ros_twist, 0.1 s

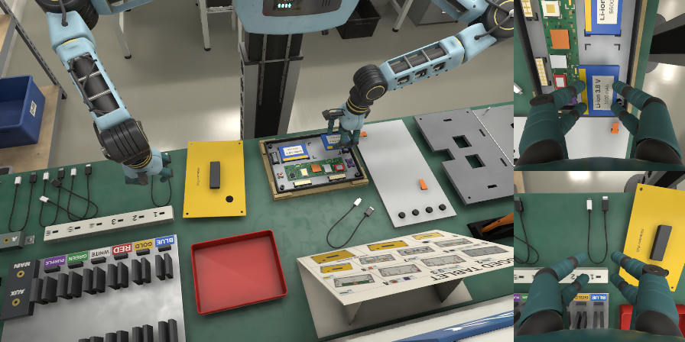R 362 -422 941, -25 -1 -97, -2 100 0, 31, tips 19 -24 131, 19 24 131, -19 24 131, -19 -24 131. L 290 123 880, 0 -9 -100, -100 -1 0, 35, tips 19 25 130, 19 -27 131, -19 -26 131, -19 25 131. Base. Camera 797 -270 1631, -49 14 -86, 20 98 5

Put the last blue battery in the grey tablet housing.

right_twist: {linear: {x: -0.001, y: -0.004, z: -0.001}, angular: {x: 0.00, y: 0.00, z: 0.00}}
right_gripper: {position: 0.031}
right_thumb: {thumb_x: 0.000, thumb_y: 0.000, thumb_z: 0.000}
right_index: {index_x: 0.000, index_y: 0.000, index_z: 0.000}
right_middle: {middle_x: 0.000, middle_y: 0.000, middle_z: 0.000}
right_ring: {ring_x: 0.000, ring_y: 0.000, ring_z: 0.000}
left_twist: {linear: {x: -0.009, y: -0.051, z: -0.062}, angular: {x: 0.19, y: 0.04, z: -0.01}}
left_gripper: {position: 0.020}
left_thumb: {thumb_x: 0.000, thumb_y: 0.000, thumb_z: 0.000}
left_index: {index_x: 0.000, index_y: 0.000, index_z: 0.000}
left_middle: {middle_x: 0.000, middle_y: 0.000, middle_z: 0.000}
left_ring: {ring_x: 0.000, ring_y: 0.000, ring_z: 0.000}
cmd_vel: {linear: {x: 0.000, y: 0.000}, angular: {z: 0.00}}
